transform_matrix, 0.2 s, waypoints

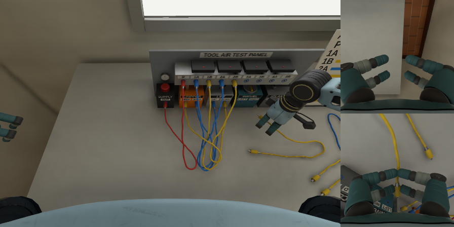R 393 -354 67, 1 0 -100, -68 73 0, 0, tips 19 -6 108, 19 7 108, -19 12 107, -19 -11 107. L 300 450 191, 0 0 -100, 0 100 0, 28, tips 19 22 109, 19 -22 109, -19 -22 109, -19 22 109. Base. Head 0 60. Camera 119 0 616, 51 0 -86, 0 -100 0
right matrix: -0.730 -0.683 0.007 0.393 -0.683 0.730 0.003 -0.354 -0.007 -0.002 -1.000 0.067; gripper: 0.000; thumb: 0.019 -0.006 0.108; index: 0.019 0.007 0.108; middle: -0.019 0.012 0.107; ring: -0.019 -0.011 0.107
left matrix: -1.000 0.000 0.003 0.300 0.000 1.000 -0.002 0.450 -0.003 -0.002 -1.000 0.191; gripper: 0.028; thumb: 0.019 0.022 0.109; index: 0.019 -0.022 0.109; middle: -0.019 -0.022 0.109; ring: -0.019 0.022 0.109
base: 0.000 0.000 0.000
head: -0.002 1.040

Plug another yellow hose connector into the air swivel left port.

right matrix: -0.926 -0.376 0.017 0.402 -0.376 0.927 0.007 -0.339 -0.018 0.000 -1.000 0.078; thumb: 0.019 0.002 0.101; index: 0.019 -0.006 0.097; middle: -0.019 -0.001 0.097; ring: -0.019 0.002 0.098
